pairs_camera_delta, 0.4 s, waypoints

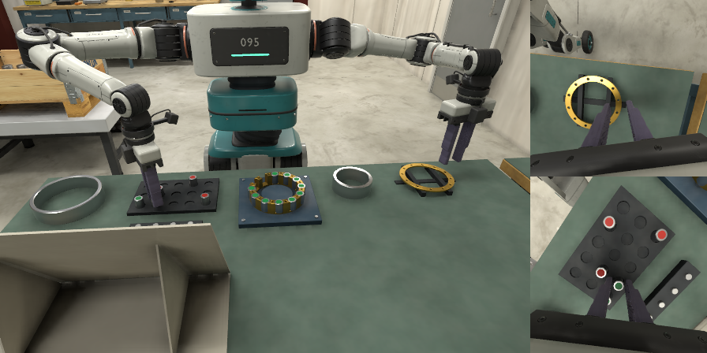R -280 54 863, 2 84 55, 54 45 -71, 29. L 514 -52 936, 1 84 55, 95 -18 25, 34. Base. Camera 1405, -2 -84 -55

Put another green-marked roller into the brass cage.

R: position x=+0 y=+2 z=+1 grip=-29 | L: position x=+0 y=+0 z=+0 rotation rx=-0.3 ry=-0.5 rz=+0.1 | base forward=-1 left=+0 turn_left=+0.0
